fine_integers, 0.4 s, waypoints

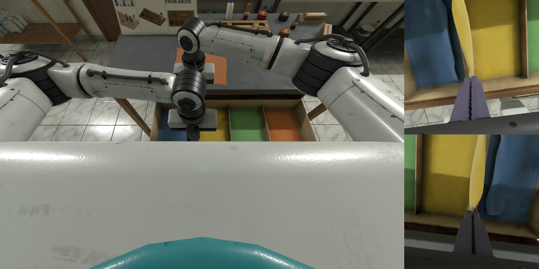R 498 26 793, 1 0 -100, 0 100 0, 2. L 318 25 795, 0 0 -100, 0 -100 0, 2. Base. Head 0 66. Camera 130 0 1261, 41 0 -91, 0 -100 0
49800,2586,79337,-16,31351,41,226,31836,2504,79452,-31402,-6,-30,223,0,0,0,7,11503

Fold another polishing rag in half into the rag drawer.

49810,2193,78340,-13,31437,44,138,31778,2191,78266,-31400,-119,-22,130,-26,0,-4,7,11499
